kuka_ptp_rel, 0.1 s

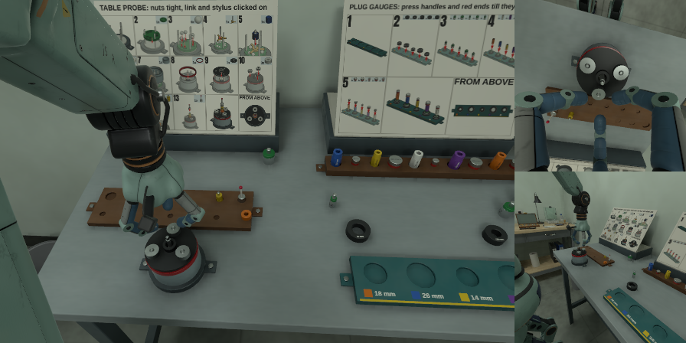R joints -9 7 124 -2 41 -62, 358 59 993, 0 0 -100, 30 95 0, 38, tips 0 -28 133, 23 13 133, -23 13 133. Torso joints 280. Base. Camera 27 -127 1467, 69 6 -72, 6 -100 -2

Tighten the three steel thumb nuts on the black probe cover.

PTP_REL {A1 0.18, A2 1.16, A3 0.31, A4 0.13, A5 -1.37, A6 -0.77}
GRIP(33.2)
SET_thumb({thumb_x 0.0, thumb_y 1.8, thumb_z 0.1})
